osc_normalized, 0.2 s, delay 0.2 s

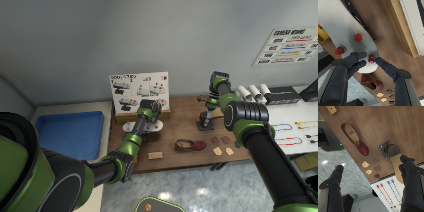R 673 -116 1089, 0 0 -100, 100 0 0, 126, tips 0 -75 146, 12 74 147, -12 74 147. L 622 199 966, -3 1 -100, 96 -28 -3, 19, tips 0 18 145, 12 -17 147, -12 -18 147. Base. Camera 108 22 1841, 58 17 -80, 28 -96 0

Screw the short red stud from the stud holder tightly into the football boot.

[0.002, 0.000, -0.001, 0.000, 0.000, 0.000, -1.00, 0.000, 0.000, 0.000, 0.000, 0.000, 0.000, 0.000, 0.000, 0.000, 0.001, -0.005, 0.000, 0.000, 0.000, -0.010, 0.84, 0.000, 0.020, 0.001, 0.000, 0.020, 0.000, 0.000, 0.019, 0.000, 0.000, 0.000, 0.000]
